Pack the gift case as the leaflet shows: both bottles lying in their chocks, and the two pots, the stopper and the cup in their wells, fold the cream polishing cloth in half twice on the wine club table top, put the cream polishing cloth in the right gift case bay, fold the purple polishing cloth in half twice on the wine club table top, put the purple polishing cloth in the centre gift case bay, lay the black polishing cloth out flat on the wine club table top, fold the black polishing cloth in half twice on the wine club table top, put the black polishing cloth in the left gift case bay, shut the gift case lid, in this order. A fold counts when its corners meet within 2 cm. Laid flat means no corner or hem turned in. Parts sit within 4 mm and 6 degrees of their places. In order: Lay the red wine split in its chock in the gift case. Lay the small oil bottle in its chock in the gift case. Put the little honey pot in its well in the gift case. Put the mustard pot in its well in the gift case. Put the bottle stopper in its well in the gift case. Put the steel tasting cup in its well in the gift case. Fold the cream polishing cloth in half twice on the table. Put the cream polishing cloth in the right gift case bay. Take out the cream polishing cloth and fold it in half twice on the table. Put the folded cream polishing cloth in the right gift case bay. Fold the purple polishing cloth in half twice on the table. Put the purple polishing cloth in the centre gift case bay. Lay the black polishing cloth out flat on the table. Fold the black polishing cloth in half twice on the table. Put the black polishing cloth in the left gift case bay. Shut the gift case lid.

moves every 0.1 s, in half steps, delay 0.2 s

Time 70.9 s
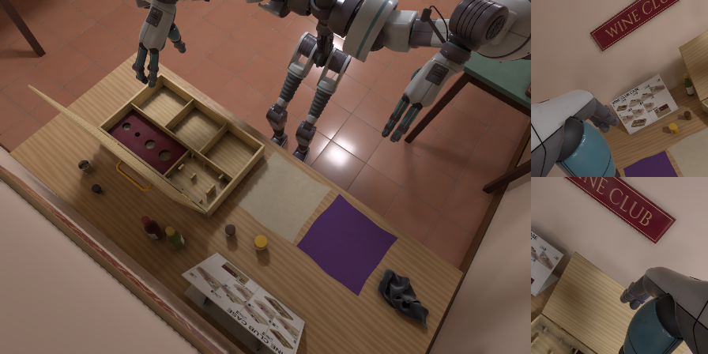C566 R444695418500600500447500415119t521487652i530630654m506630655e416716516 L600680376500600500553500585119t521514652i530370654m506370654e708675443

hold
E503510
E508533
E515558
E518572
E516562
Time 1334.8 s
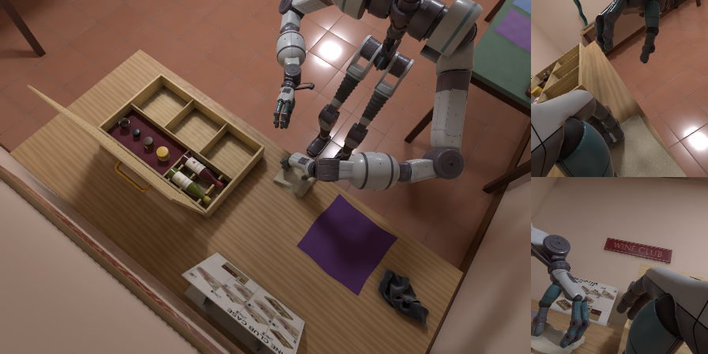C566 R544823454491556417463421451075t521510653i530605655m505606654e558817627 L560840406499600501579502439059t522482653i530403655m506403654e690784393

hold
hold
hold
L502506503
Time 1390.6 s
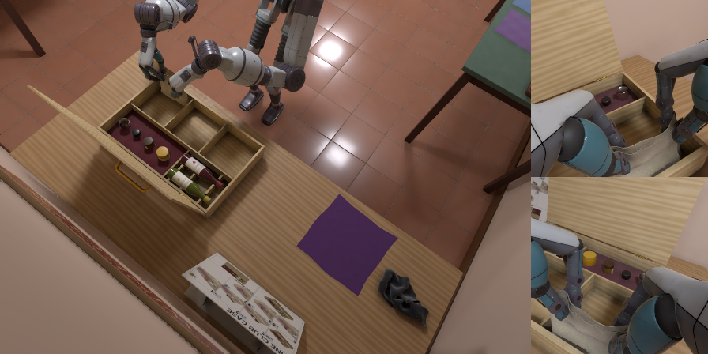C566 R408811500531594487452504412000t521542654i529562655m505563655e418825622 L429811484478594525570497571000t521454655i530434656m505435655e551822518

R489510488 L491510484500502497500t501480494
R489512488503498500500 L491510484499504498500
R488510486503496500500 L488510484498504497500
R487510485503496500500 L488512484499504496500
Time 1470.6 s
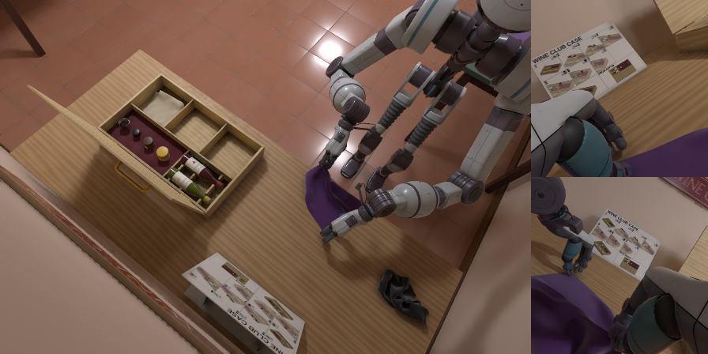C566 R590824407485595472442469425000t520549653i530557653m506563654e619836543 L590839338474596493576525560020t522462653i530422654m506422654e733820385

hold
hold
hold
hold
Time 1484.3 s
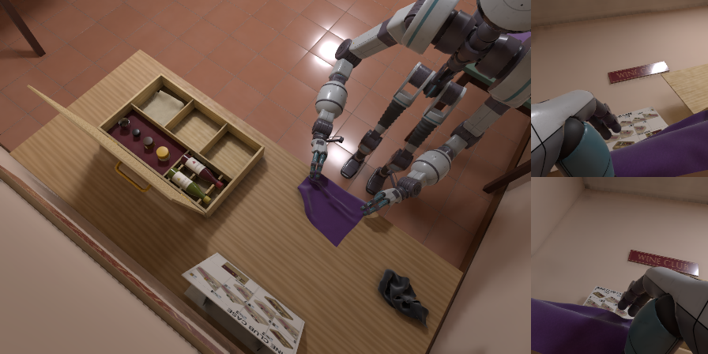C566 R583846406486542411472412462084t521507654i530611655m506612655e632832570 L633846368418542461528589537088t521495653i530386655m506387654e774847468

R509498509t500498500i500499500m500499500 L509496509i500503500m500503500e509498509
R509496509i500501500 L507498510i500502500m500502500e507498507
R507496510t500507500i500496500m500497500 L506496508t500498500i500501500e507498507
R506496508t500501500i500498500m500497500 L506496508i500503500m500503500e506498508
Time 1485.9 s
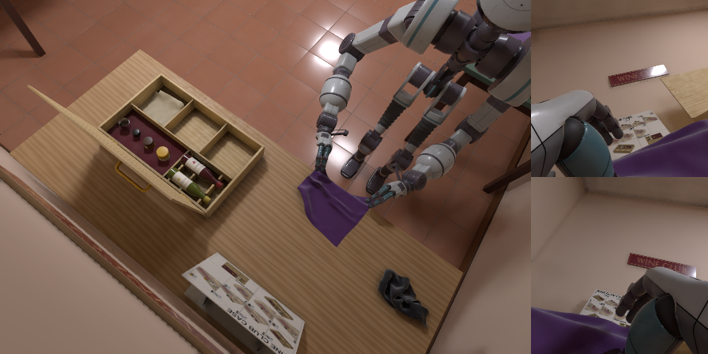C566 R588842413486542411472412462062t522516654i529598655m506598655e636830578 L639843375418542461528589537061t522482653i530401655m506400655e780845475

R506494508t500504500i500494500m500495500 L506494508t500497500i500505500m500505500e506498505
R505494507t500504500m500496500 L505494507t500497500i500505500m500505500e505498504
R503492505t500505500i500495500m500495500 L503494505t500496500i500505500m500505500e504498502
R502494503t500505500 L502494503i500504500m500504500e503498500
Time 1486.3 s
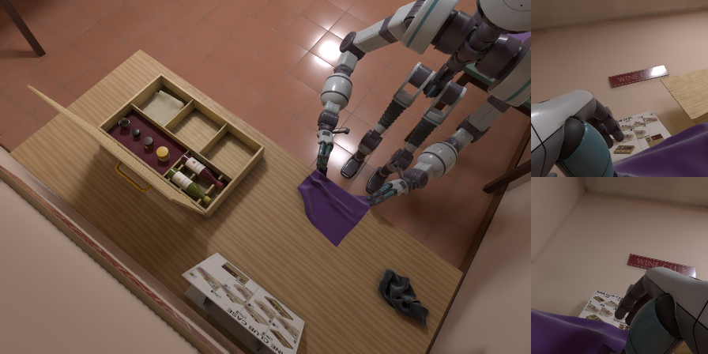C566 R590841415486543411472412462052t522520654i529591655m506592655e638829579 L640841377418542461528589537051t522479653i530407655m506407655e782845476

R504496502t500505500i500496500m500496500 L502494503t500496500i500504500m500505500e503498500
R504496502t500505500 L502494503
R502498503t500502500m500499500 Lt500496500
Rt500509498i500495499m500497499 Lt500496500
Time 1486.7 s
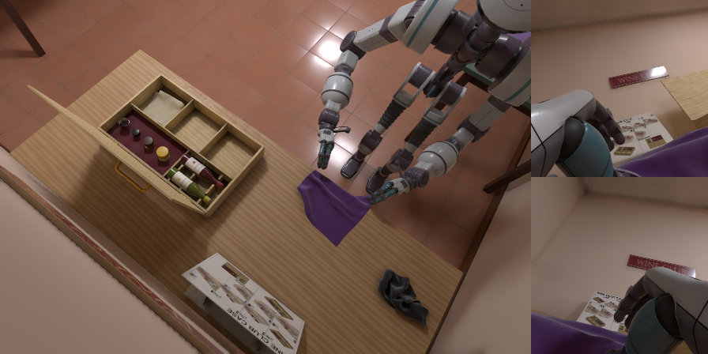C566 R590840415486542411472412462041t522525654i529587655m506587655e638829580 L641840378418542461528589537042t522475653i529413655m506412655e783844476

R501500502t500503500i501500500m500499500 L498500501i500503500m500502500
Rt500501500 Lt500492499i500507499m500504499
Rt500499500i500502500 Lt499500500i500501500m500501500
R500498500 L503498500t499500500m500499500
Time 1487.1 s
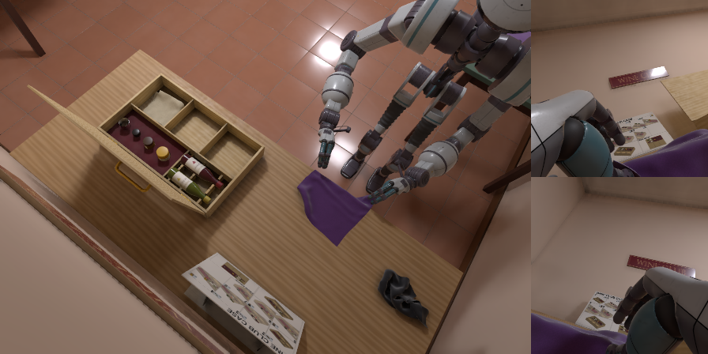C566 R591840416486542411472412462033t522531653i530584655m506585654e638829581 L641840378418542461528589537036t522471653i529415655m506415654e783844476

Rt500501500 Lt500502501
hold
R501500502
hold
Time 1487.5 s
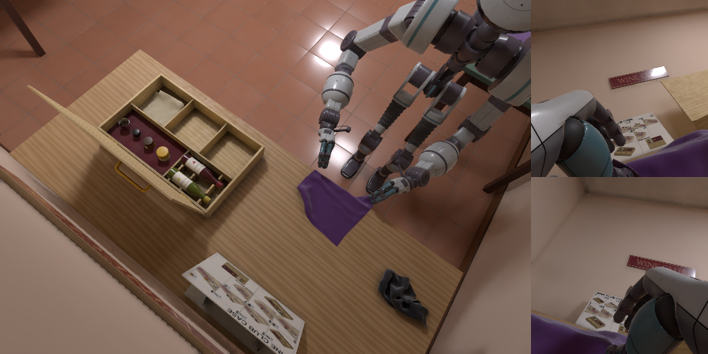C566 R591839416486542411472412462034t522531653i530585654m506585655e639829581 L641839378418542461528589537034t521470653i529415655m506415654e783844476

hold
hold
hold
hold
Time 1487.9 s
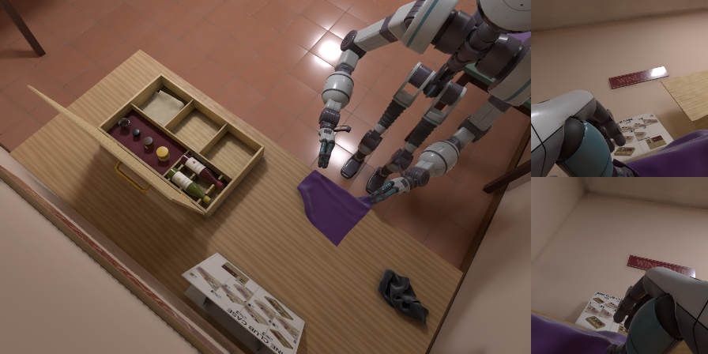C566 R591839416486542411472412462034t522531653i530585654m506585655e639829581 L641840378418542461528589537034t521470653i529415655m506415654e783844476

hold
hold
Lt500498500
L501504502503500500500t500495500i500504500m500504500
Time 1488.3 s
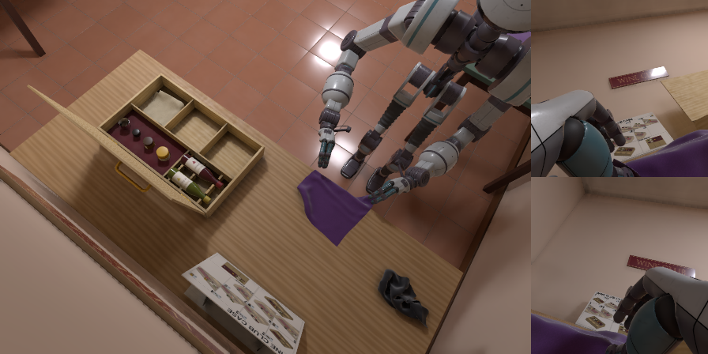C566 R591839416486542411472412462034t522531653i530585654m506585655e639829581 L641840378418542461528589537034t521470653i529415655m506415654e783844476

L501508502t500497500i500501500m500501500
L502510503t500494498i500504499m500502499
L502508503t500498500i500502500m500502500
L503508505t500495500i500505500m500506500
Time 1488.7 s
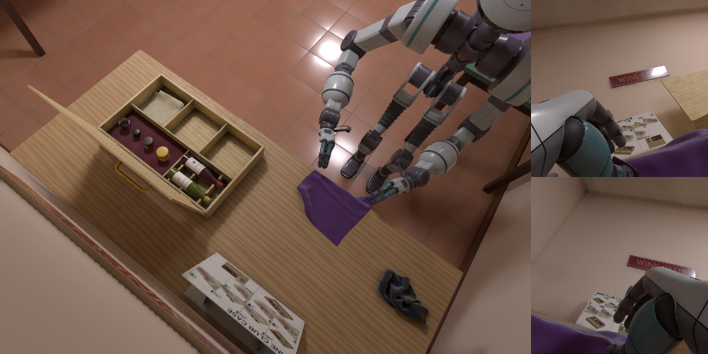C566 R591839416486542411472412462034t522531653i530585654m506585655e639829581 L641841378418542461527588538029t522466653i529417655m506417654e783844476

L503508505t500499501i500503501m500504501
L502510503t500496500i500504500m500505500
L502508503t500496500i500505500m500505500
Lt500495500i500506500m500505500
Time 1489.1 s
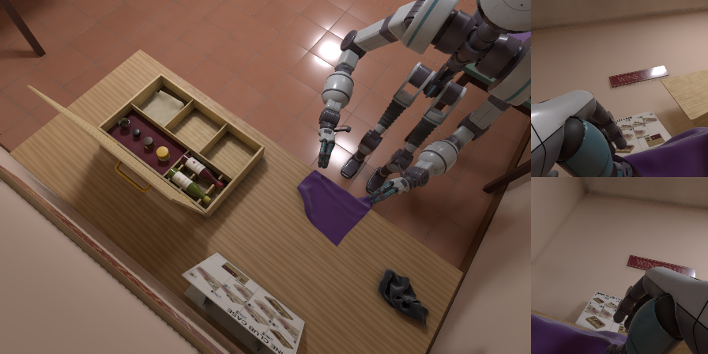C566 R591839416486542411472412462034t522531653i530585654m506585655e639829581 L642842379418542461527588538020t522462653i529421655m506421655e783844478

Lt500496500i500505500m500505500
Lt499496500i500505500m500505500
Lt499496500i500506500m500505500
Lt500496500i500506500m500505500
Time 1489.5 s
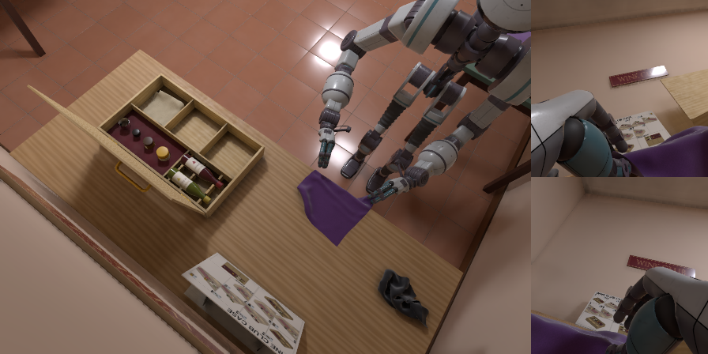C566 R591839416486542411472412462034t522531653i530585654m506585655e639829581 L642843380418542461527588538010t522457653i529428655m506427655e783844480

Lt500495500i500506500m500505500
Lt500495500i500506500m500505500
Lt500495500i500506499m500505500
Lt500494500m500506500
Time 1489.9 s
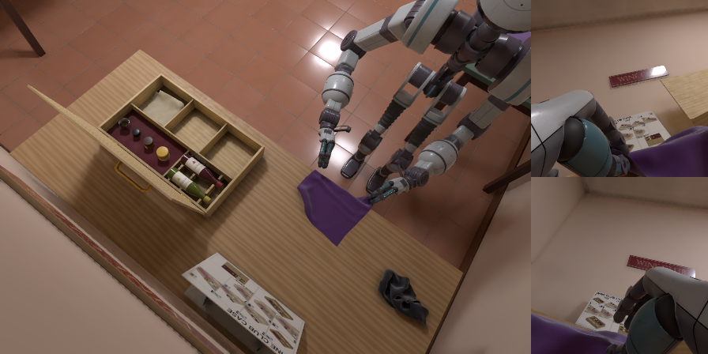C566 R591839416486542411472412462034t522531653i530585654m506585655e639829581 L642843380418542461527588538000t521453654i529434655m506433655e783844479

Lt500492499
Lt501492498i500507498m500502499
Lt502486496i500510497m500503498
Lt502483494i499513495m501504497
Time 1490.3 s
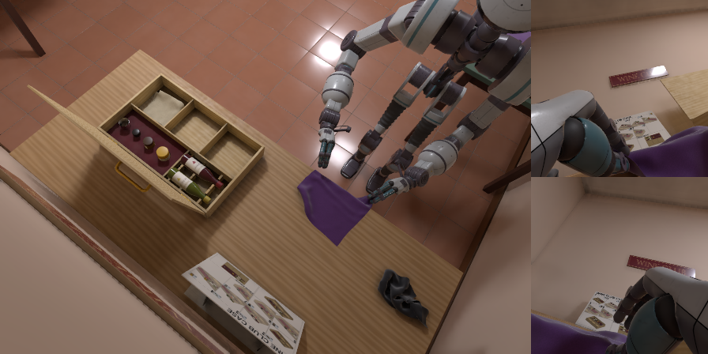C566 R591839416486542411472412462034t522531653i530585654m506585655e639829581 L642843380418542461527588538000t521452655i530435656m506438655e783844479

Rt500497500i500502500m500502500
R500504497t500496500i500504500m500504500
R502510496t500498500i500502500m500502500
R505516494t500496500i500504500m500504500 Li500512496
R507518493t500498500i500501500m500501500
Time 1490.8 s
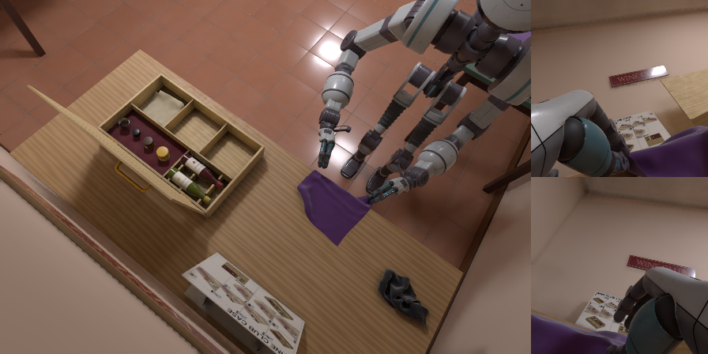C566 R591840416486542411472412462038t522529653i530587654m506587655e639829581 L642843380418542461527588538000t521451654i529436655m506438655e783844479

R508520490t500495500i500505500m500505500
R506520491500498497500t500499500i500501500m500501500
R505520494t500496500i500504500m500504500
R504520495500500500500t500499500i500501500m500501500
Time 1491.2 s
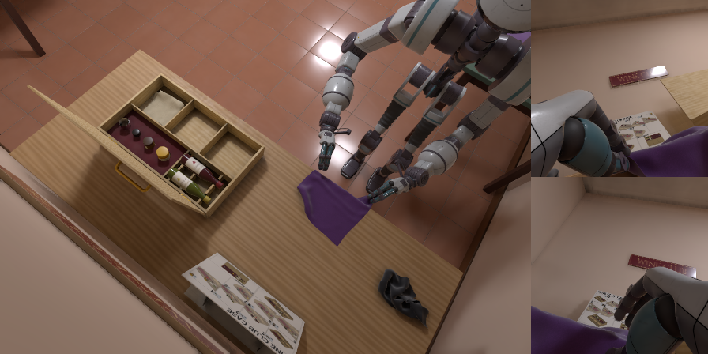C566 R592843414486542411472412462044t521526653i530590654m506590655e640830579 L642843380418542461527588538000t521451654i530437655m506438655e783844479

R505520497t500495500i500504500m500504500
R503520498t500499500i500501500m500501500
R502522499t500495500i500504500m500504500
R502522496t500499500i500501500m500501500
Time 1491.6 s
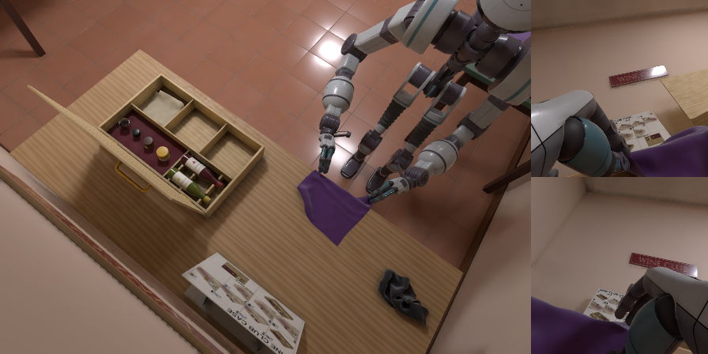C566 R593847413487542410472412462050t521523653i530593654m506594655e640831578 L642843380418542461527588538000t521451654i530437655m506438655e783844479

R503516498t500495500i500504500m500504500
R502514499t500493500i500507500m500506500
Rt500490500i500510500m500509500 L499502498
Rt500489500i500511500m500511499
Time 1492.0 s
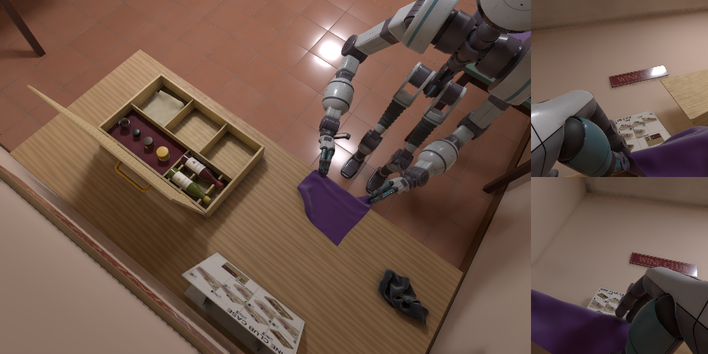C566 R594850413486542410472411463058t521520653i530596654m506600655e640832577 L642843380418542461527588538000t521451654i530437655m506438655e783844479

Rt500489500i500511500m499513499
R499500498t500488500i500511500m499514499
Rt500488500i500511500m500510500
Rt500489500i500511500m500507501
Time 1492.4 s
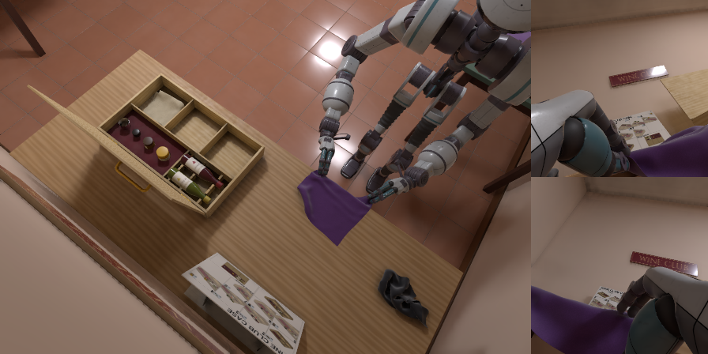C566 R594852413486542410472412462083t521507653i530609655m506612654e640832576 L642843380418542461527588538000t521451654i530437655m506438655e783844479

Ri500507500m500503501
hold
hold
R500506500m500499500
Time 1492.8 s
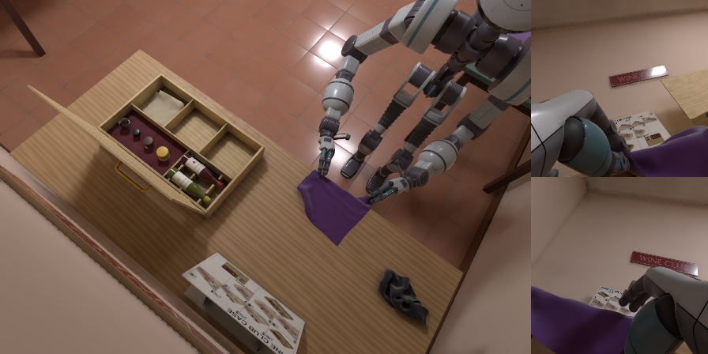C566 R594852413487543410472412462110t521494653i530623655m506624654e640832576 L642843380418542461527588538000t521451654i530437655m506438655e783844479

R500510500
R500512500
R500508500
R500506500
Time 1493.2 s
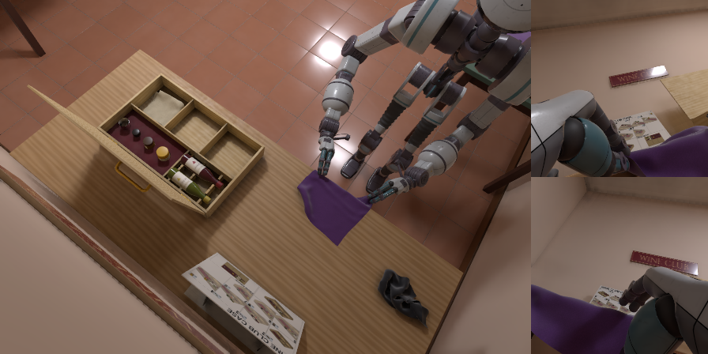C566 R594853413487543411472412462110t521493653i530623655m505623655e640832576 L642843380418542461527588538000t521451654i530437655m506438655e783844479

R500504500
R500504500
R500504500
hold
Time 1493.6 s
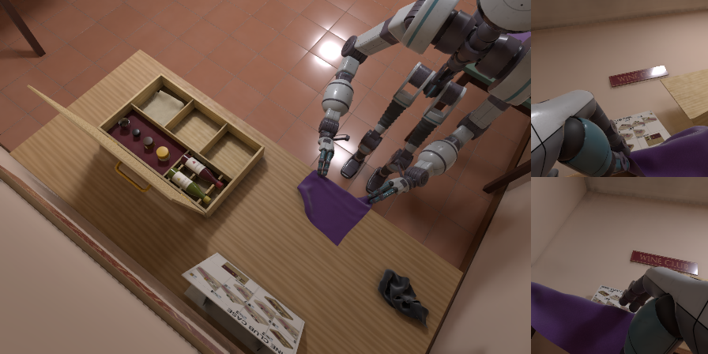C566 R594854413487542410472412462110t521493653i530623655m505623655e640832576 L642843380418542461527588538000t521451654i530437655m506438655e783844479

R500502500
R500502500
hold
hold
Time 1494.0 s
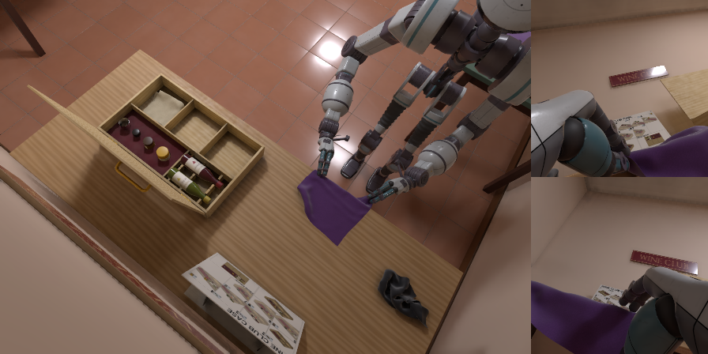C566 R594855413487543410472412462110t521493653i530623655m505623655e640832576 L642843380418542461527588538000t521451654i530437655m506438655e783844479

hold
R499500498
R495502493
R492502489
R488502486
R487504485
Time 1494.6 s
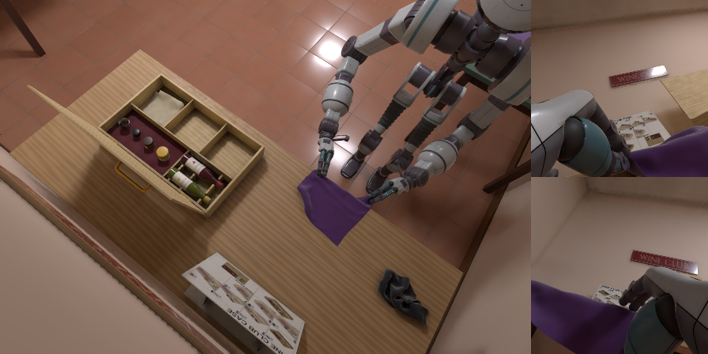C566 R593855412487543411472412462110t521493653i530623655m506623655e640832575 L642843380418542461527588538000t521451654i530437655m506438655e783844479

R487504485
R487504485
R487502485m500498500
R487502485 L500500500
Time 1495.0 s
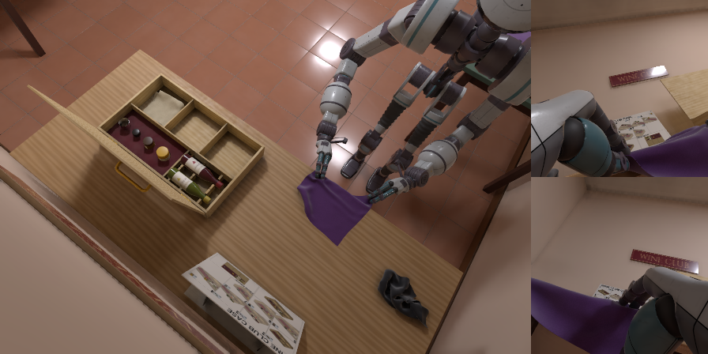C566 R591856409487542410472412463111t521493653i530623655m506625654e638833572 L642843380418542461527588538000t521451654i530437655m506438655e783844479

R486502483
R486502483m500497500
R486502483
R487502485
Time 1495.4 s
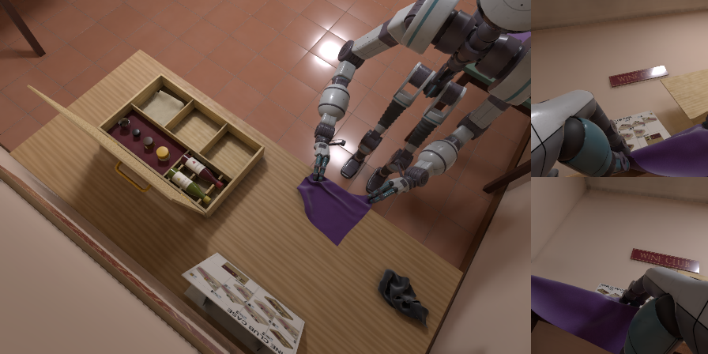C566 R588856406486542410472412463111t521493653i530623655m506625654e635834569 L642843380418542461527588538000t521451654i530437655m506438655e783844479

R486502483m500496501
R486502483
R487502482
R489502484m499495501
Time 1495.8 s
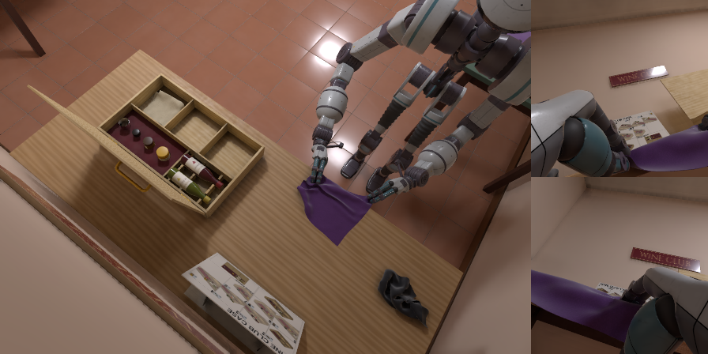C566 R585856403486542410472411463111t521493653i530623655m506625654e633835566 L642843380418542461527588538000t521451654i530437655m506438655e783844479

R491502487
R494502492
Rm499495501
hold
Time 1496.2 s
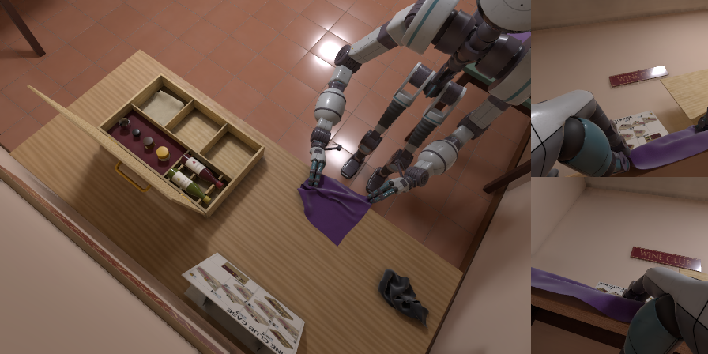C566 R583856400486542410472411463111t521493653i530623655m506624654e631835563 L642843380418542461527588538000t521451654i530437655m506438655e783844479

hold
hold
Rm499494500
hold
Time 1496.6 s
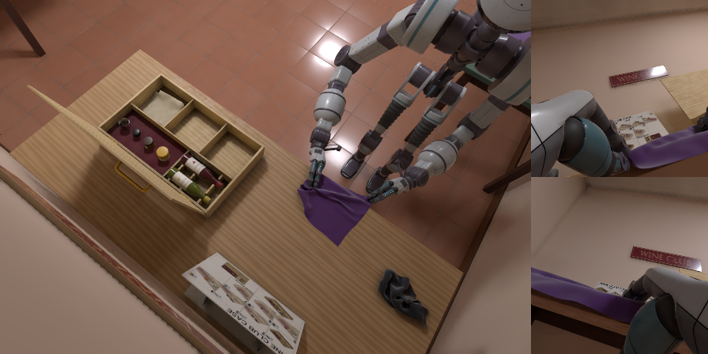C566 R583856399486542410472411463111t521493653i530623655m506624655e631835562 L642843380418542461527588538000t521451654i530437655m506438655e783844479

hold
hold
hold
Rm500494501
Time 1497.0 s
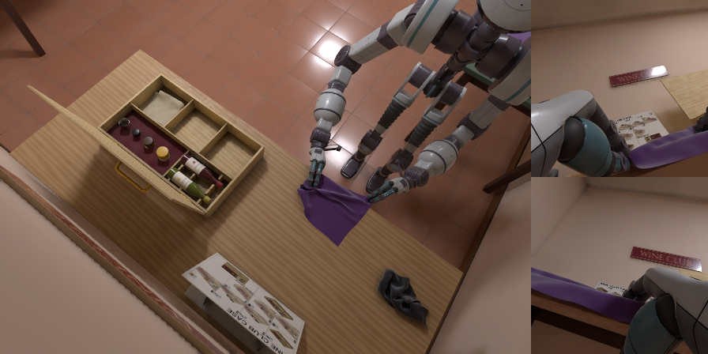C566 R583855399486542410472411463111t521493653i530623655m505624654e631835562 L642843380418542461527588538000t521451654i530437655m506438655e783844479

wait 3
R501502502
R503502505
R506502508
R507502510m500494500
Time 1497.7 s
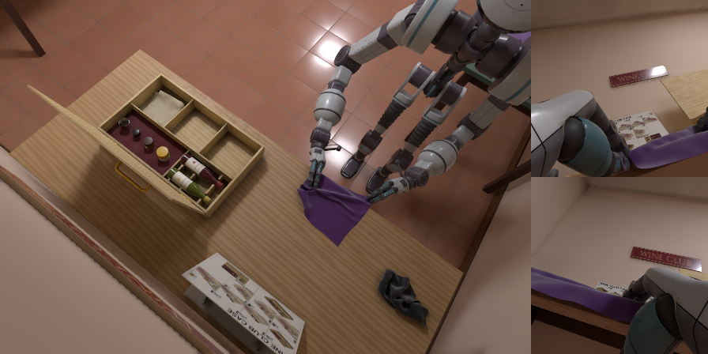C566 R583855399486542410472411463111t521493653i530623655m506624655e631835562 L642843380418542461527588538000t521451654i530437655m506438655e783844479

R507502510
R505502507
hold
R503502500
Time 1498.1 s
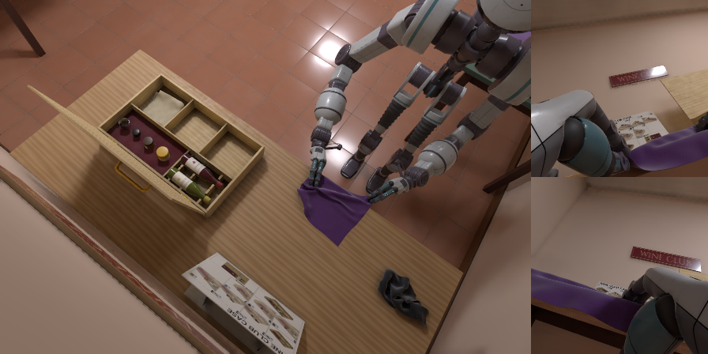C566 R584855401486542410472412462110t521493653i530623655m506623655e632835564 L642843380418542461527588538000t521451654i530437655m506438655e783844479

hold
hold
hold
R498498501
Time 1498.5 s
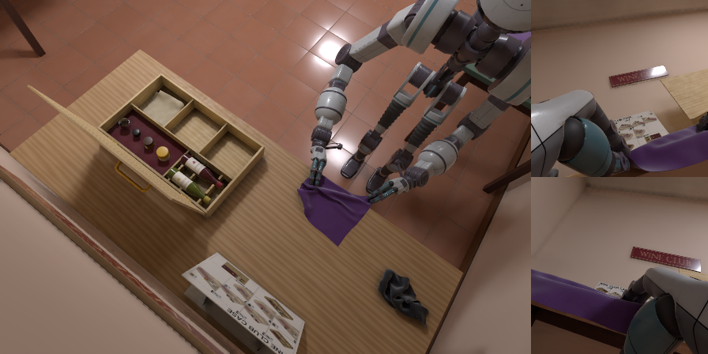C566 R584855401486542410472412462110t521493653i530623655m506623654e632835564 L642843380418542461527588538000t521451654i530437655m506438655e783844479

R498494501
R497490502
R497488502500500497500t501501500i500498500
R494486502t501502500m500499500
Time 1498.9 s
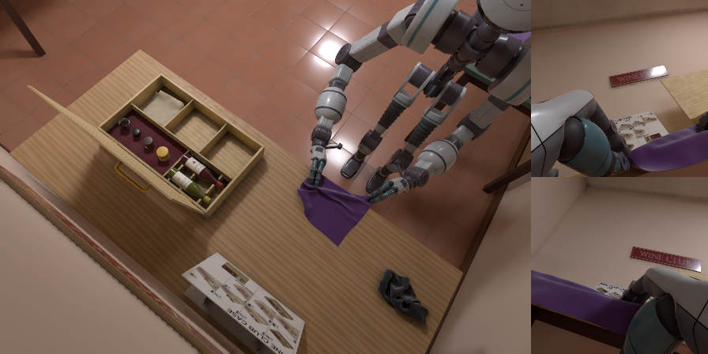C566 R584855401486542410472412462109t521493653i530623655m506621655e632835565 L642843380418542461527588538000t521451654i530437655m506438655e783844479

R494484502t501510502i500494501m500498500
R492484503t500502500i500498500
R492484503t500503500i500496500m500496500
R495488503
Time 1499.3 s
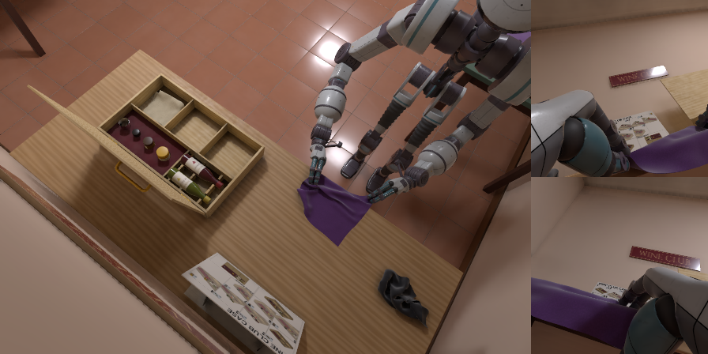C566 R583852402487543411471412462103t522496654i530621655m506618655e631834566 L642843380418542461527588538000t521451654i530437655m506438655e783844479

R497494502t500502499i500497500
Ri500497500
Rt500503500
R500500500t500513501i500492500m500494499
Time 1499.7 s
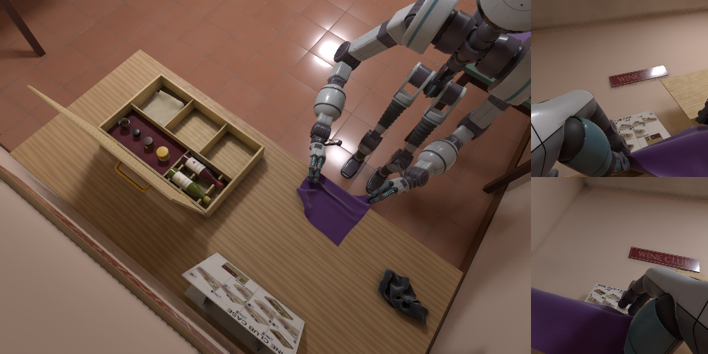C566 R582850403487543411471412462096t522499654i530616655m506614655e630833566 L642843380418542461527588538000t521451654i530437655m506438655e783844479

Rt500501500i500500499m500500499
Ri500501500m500501500
hold
hold
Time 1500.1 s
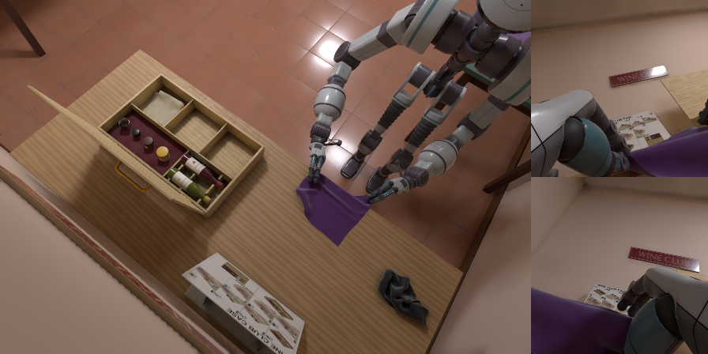C566 R582850403487543411471412462083t522507654i530610655m506611654e630833566 L642843380418542461527588538000t521451654i530437655m506438655e783844479

hold
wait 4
R501500502498500504500t500501500
R503498505495500506500i500499500m500499500
R505498507490500507500t500503500
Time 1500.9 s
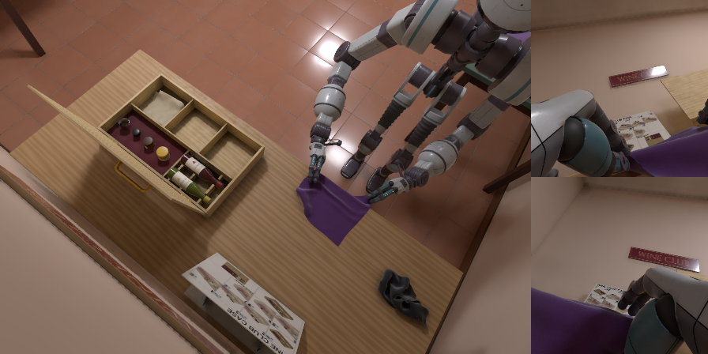C566 R582850403487543411471412462092t522502653i530614655m506614654e630833566 L642843380418542461527588538000t521451654i530437655m506438655e783844479

R504498509489500508500t500501500i500501500
R504500509488500511500i500501500
R507500510488500511500t500505500i500497500m500498500
R507502510489500508500t500501500i500499500
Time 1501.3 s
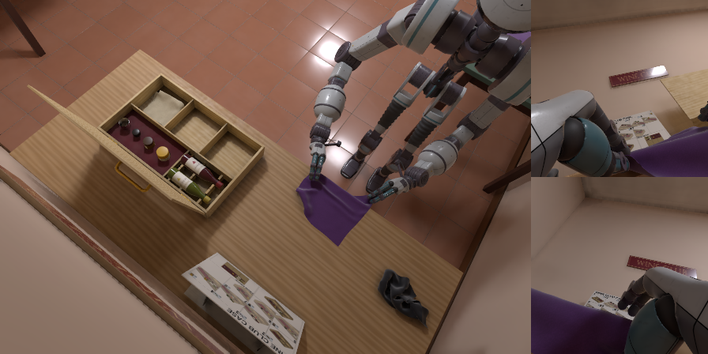C566 R582849404484536408477408468090t522503653i530614655m506613654e631834567 L642843380418542461527588538000t521451654i530437655m506438655e783844479

R507500510489500508500i500501500m500499500
R507500510489500508500t500505500i500498500m500498500
R507500510489500508500t500501500i500501500m500499500
R507500510490500507500i500497500m500498500
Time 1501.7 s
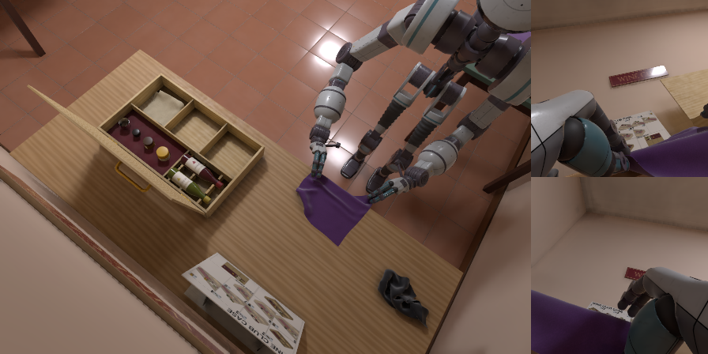C566 R584848406482527405483404476087t522505653i530614655m506612654e633834566 L642843380418542461527588538000t521451654i530437655m506438655e783844479

R506500508490500507500i500498500m500499500
R507502507489500508500
R509502509489500508500t500502500i500501500
R509500509489500508500t500507500i500498500m500498500
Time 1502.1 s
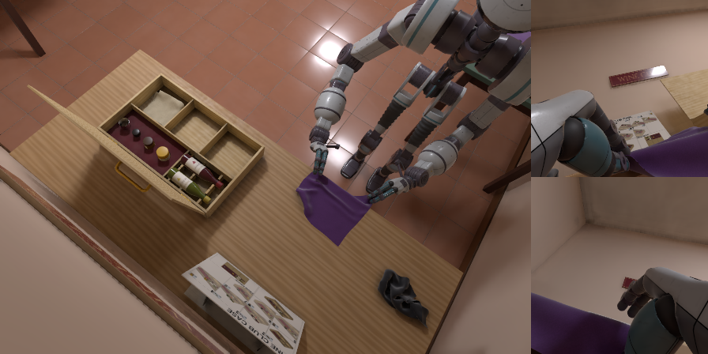C566 R585848408481519404488402483083t522507653i530611655m506610655e635835566 L642843380418542461527588538000t521451654i530437655m506438655e783844479

R507502510490500507500t500501500
R507502510490500507500t500505500i500497500m500498500
R508502511490500507500t500499500i500501500
R508500511489500508500i500498500m500498500
